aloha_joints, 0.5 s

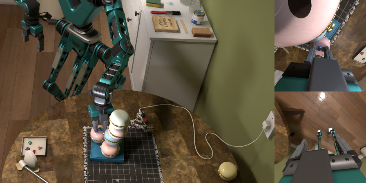R joints 103 6 -99 90 -77 82 -98, 407 50 188, 0 0 -100, 0 -100 0, 94. L joints 64 52 -42 40 57 -91 40, 512 588 98, 4 6 -100, 86 -50 0, 31. Torso joints 156. Camera 1373 1267 1368, -62 -38 -68, -62 78 13
[1.125, 0.909, -0.732, 0.694, 0.987, -1.596, 0.690, 0.33, 1.803, 0.101, -1.730, 1.566, -1.338, 1.439, -1.709, 1.00, 0.156]

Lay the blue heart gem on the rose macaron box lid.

[1.045, 1.024, -0.675, 1.035, 1.055, -1.742, 0.872, 0.33, 1.803, 0.101, -1.730, 1.567, -1.338, 1.439, -1.709, 1.00, 0.156]
